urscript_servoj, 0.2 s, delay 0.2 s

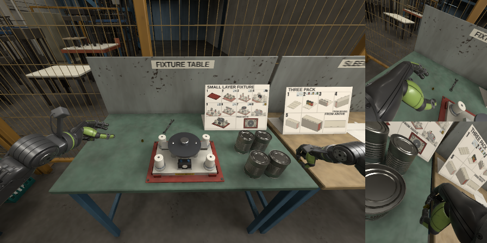R joints 25 77 -31 85 65 -49 22, 490 -548 61, 1 -1 -100, 97 -24 1, 2, tips 18 34 106, 18 58 108, 6 45 63, -10 43 56, -22 42 51. L joints 14 63 -4 125 42 -59 100, 517 303 233, 54 -61 -57, -74 -67 1, 63, tips 15 -8 124, 24 -86 126, 6 -86 125, -10 -40 66, -21 -39 59. Torso joints 439. Base. Camera 109 -1 583, 80 0 -60, 0 -100 0
servoj([0.4393, 1.3407, -0.5368, 1.4889, 1.1347, -0.8473, 0.3759]) # right
rq_move(249) # right
set_thumb([0.018, 0.034, 0.106]) # right
set_index([0.018, 0.058, 0.108]) # right
set_middle([0.006, 0.045, 0.063]) # right
set_ring([-0.010, 0.043, 0.056]) # right
set_little([-0.022, 0.042, 0.051]) # right
servoj([0.2489, 1.0985, -0.0713, 2.1764, 0.7386, -1.0267, 1.7426]) # left
rq_move(87) # left
set_thumb([0.015, -0.008, 0.124]) # left
set_index([0.024, -0.086, 0.126]) # left
set_middle([0.006, -0.086, 0.125]) # left
set_ring([-0.010, -0.040, 0.066]) # left
set_little([-0.021, -0.039, 0.059]) # left
set_torso([0.439])
set_base([0.000, 0.000, 0.0000])

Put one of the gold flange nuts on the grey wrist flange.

servoj([0.5574, 1.3826, -0.4835, 1.6514, 1.1300, -1.0704, 0.4676]) # right
rq_move(255) # right
set_thumb([0.019, 0.037, 0.103]) # right
set_index([0.019, 0.051, 0.105]) # right
set_middle([0.007, 0.045, 0.063]) # right
set_ring([-0.010, 0.044, 0.056]) # right
set_little([-0.022, 0.042, 0.050]) # right
servoj([0.2497, 1.0983, -0.0724, 2.1756, 0.7385, -1.0267, 1.7422]) # left
rq_move(86) # left
set_middle([0.006, -0.085, 0.125]) # left
